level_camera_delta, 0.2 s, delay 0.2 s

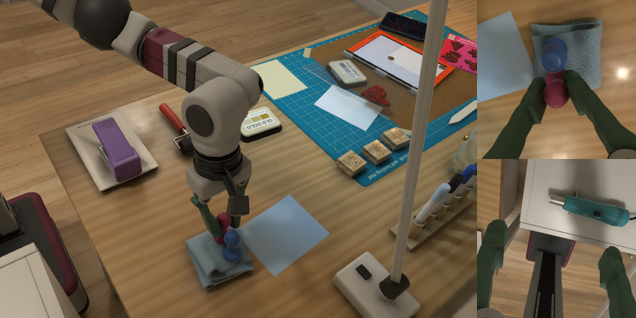R -277 314 160, 0 100 0, -82 0 -57, 100. L 22 529 333, 12 98 -17, -82 0 -57, 17. Camera 1357, 7 75 66, 100 -9 0

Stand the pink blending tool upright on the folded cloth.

R500500500 L500500500500500500530
